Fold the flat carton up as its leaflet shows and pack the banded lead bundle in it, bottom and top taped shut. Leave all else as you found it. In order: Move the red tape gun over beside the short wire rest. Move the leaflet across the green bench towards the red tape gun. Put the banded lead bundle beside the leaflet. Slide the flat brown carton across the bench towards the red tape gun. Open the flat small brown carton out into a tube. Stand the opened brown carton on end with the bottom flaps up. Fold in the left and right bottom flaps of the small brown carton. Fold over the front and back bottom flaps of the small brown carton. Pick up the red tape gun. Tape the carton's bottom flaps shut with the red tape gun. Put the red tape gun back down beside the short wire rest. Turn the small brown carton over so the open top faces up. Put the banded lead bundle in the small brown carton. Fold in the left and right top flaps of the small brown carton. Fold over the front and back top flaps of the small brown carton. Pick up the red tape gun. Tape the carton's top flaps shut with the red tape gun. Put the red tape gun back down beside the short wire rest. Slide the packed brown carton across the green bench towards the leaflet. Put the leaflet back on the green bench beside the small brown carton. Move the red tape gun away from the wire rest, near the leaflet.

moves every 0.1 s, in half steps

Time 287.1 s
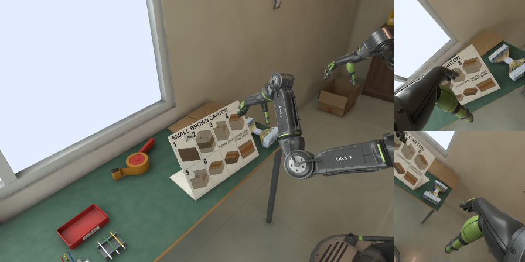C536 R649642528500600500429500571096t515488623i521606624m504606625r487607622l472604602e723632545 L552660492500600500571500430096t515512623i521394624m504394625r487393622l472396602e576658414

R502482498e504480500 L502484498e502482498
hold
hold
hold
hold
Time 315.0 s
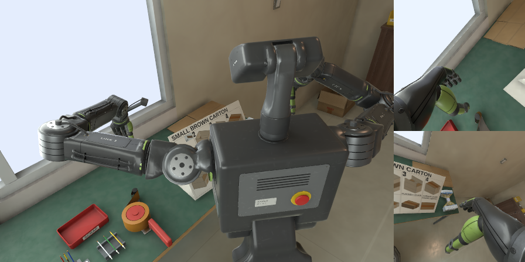C536 R579639480500600500491500600096t515488623i521606624m504606625r487607622l472604602e647629445 L422672478514598488543483411058t515489624i521417625m504417625r487417621l473414610e406602389

Le498510502
Le494526498
Le494528496
Le496524498
R502498498 Le498520502
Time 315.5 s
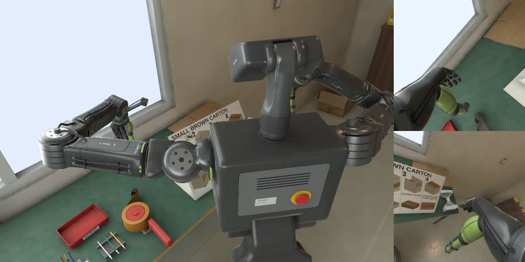C536 R579639480500600500491500600096t515488623i521606624m504606625r487607622l472604602e647628445 L422672478514598488543483411058t515489624i521417625m504417625r487417621l473414610e405608388

hold
Le498516500
hold
hold
hold
hold
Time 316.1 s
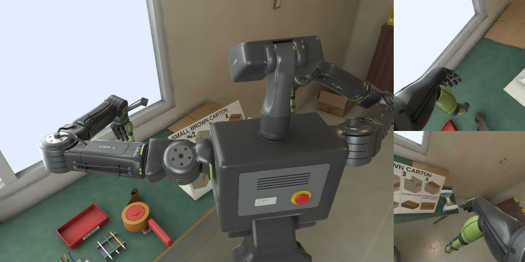C536 R579639480500600500491500600096t515488623i521606624m504606625r487607622l472604602e647628445 L422672478514598488543483411058t515489624i521417625m504417625r487417621l473414610e405611388

L500496498
L498496496500498500500
L497494494
L495494494500498502500
L491494493500496502500
L489492491500494502500e500494494
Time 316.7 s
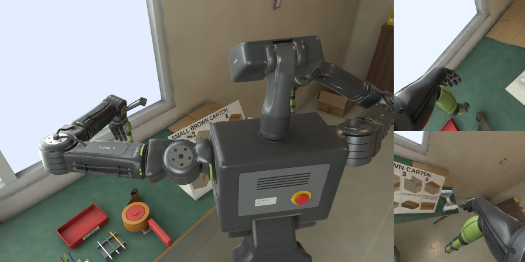C536 R579639480500600500491500600096t515488623i521606624m504606625r487607622l472604602e647628445 L420671477514598488545483412058t515489624i521417625m504417625r487417621l473414610e405612387

L487490489500494502500e500492494
L487490489500494502500e499496490
L485492487500494502500e499500488
L483492485500492502500e499500486
L483492485500492502500e499500486
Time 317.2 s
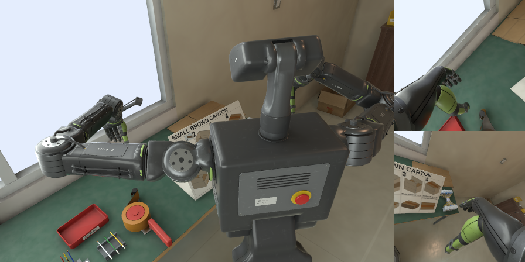C536 R579639480500600500491500600096t515488623i521606624m504606625r487607622l472604602e647628445 L416669474513599489550484415058t515489624i521417625m504417625r487417621l473414610e404611383

L483492485500492500500e501498490
L483492483500490500500e501500490
L485492483500490500500e499506486
L487494483498492500500e501504490
L487498483498492498500e501504490
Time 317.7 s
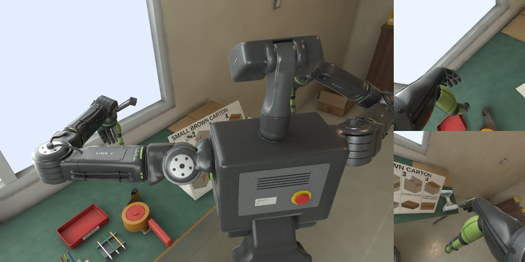C536 R579639480500600500491500600096t515488623i521606624m504606625r487607622l472604602e647628445 L411668470514598490558483420058t515489624i521417625m504417625r487417621l473414610e404612379

L489498483500490498500e501510488
L493498485500490498500e501512490
L497500486498492498500e500510494
L501502488498492498500e500512494
L505502490500494496500e500512498
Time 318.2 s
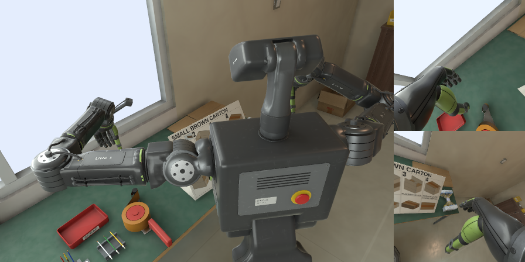C536 R579639480500600500491500600096t515488623i521606624m504606625r487607622l472604602e647628445 L409669467517598490563481425058t515489624i521417625m504417625r487417621l473414610e404616376

L507504493500494496500e500512498
L510500497500496496500
L514502499498496496500e502458506
Re502500500 L516500501498496496500e501522510
L516496503e500556506
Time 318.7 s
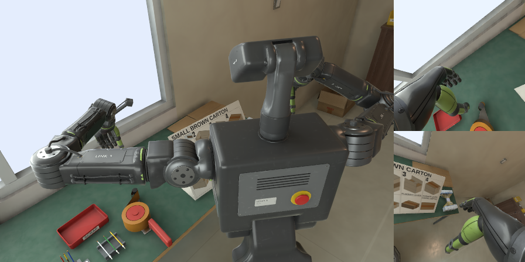C536 R579639480500600500491500600096t515488623i521606624m504606625r487607622l472604602e647628445 L410670466521597491567479429058t515489624i521417625m504417625r487417621l473414610e404615376

L529500510500502496500e500562520
L535498517e502544528
L531496515498502498500e500518524
L525494512e500508520
L525490512500502500500e502508524
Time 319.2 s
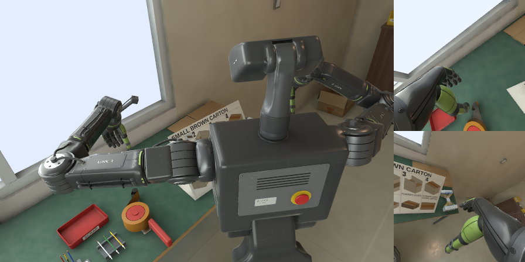C536 R579639480500600500491500600096t515488623i521606624m504606625r487607622l472604602e647628445 L417670469524597490566476428058t515489624i521417625m504417625r487417621l473414610e404623381

L525488512500502502500e502508524
L525486512500504502500e502502524
L523486514500504502500e500498520
L521484514502502504500e502494524
L519482512502502506500e502496522
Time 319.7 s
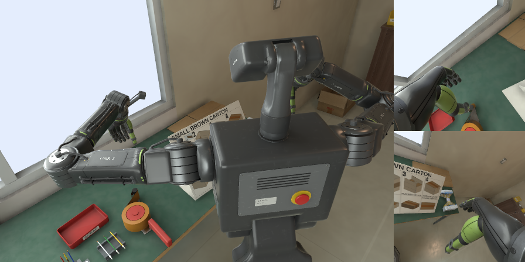C536 R579639480500600500491500600096t515488623i521606624m504606625r487607622l472604602e647628445 L423667474521597489564478427058t515489624i521417625m504417625r487417621l473414610e405624387

L519480510500504506500e502494522
L515480509500502504500e502488522
L513482509500502504500e502490520
L511482509502502506500e503490518
L509482507502502506500e503490516
